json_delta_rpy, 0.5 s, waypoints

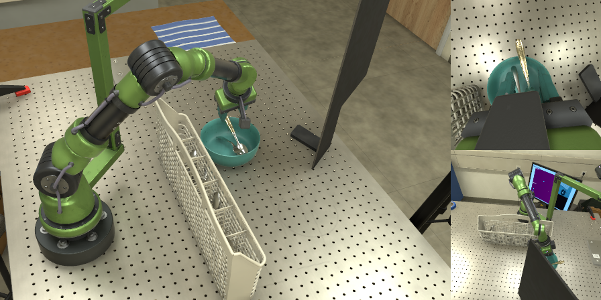R 194 449 111, -22 41 -88, 69 70 16, 45. Camera 539 -516 924, -25 69 -68, 92 39 5

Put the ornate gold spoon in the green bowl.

{"arm": {"position": {"x": 3.3, "y": -8.5, "z": 46.0}, "rotation": {"roll": 0.0, "pitch": 0.0, "yaw": 0.1}, "grip": 0.53}}
